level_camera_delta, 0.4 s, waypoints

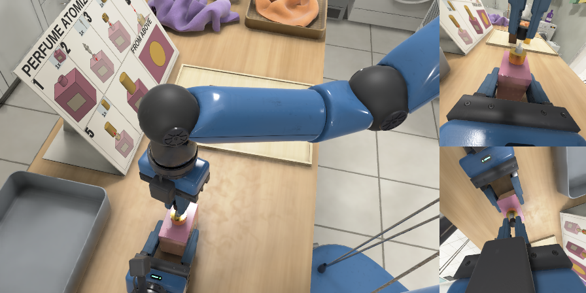R -44 572 306, 0 100 0, -91 0 42, 14. L -47 660 286, 24 24 94, 97 0 -24, 56. Base. Camera 703, 4 80 60, 100 -5 0

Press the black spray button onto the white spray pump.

R499501495499499501494 L500500500500500500494 B500500500
